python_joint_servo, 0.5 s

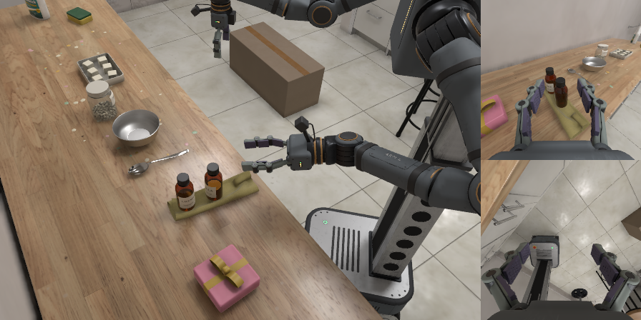R joints 50 0 53 0 -103 0, 641 -216 1015, 0 0 -100, 0 -100 0, 106. L joints -51 59 135 -58 -47 106, 434 324 1080, 97 13 -18, 13 -99 0, 62. Torso joints 844. Camera 323 967 1768, 14 -66 -73, -98 -22 1
right.servo_j([0.879, 0.000, 0.922, 0.001, -1.802, 0.000])
right.gripper.move(0.106)
left.servo_j([-0.890, 1.034, 2.362, -1.020, -0.815, 1.847])
left.gripper.move(0.062)
torso.move(0.844)

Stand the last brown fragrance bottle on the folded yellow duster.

right.servo_j([0.878, 0.000, 0.925, 0.000, -1.802, 0.000])
left.servo_j([-0.910, 1.070, 2.376, -1.027, -0.858, 1.872])
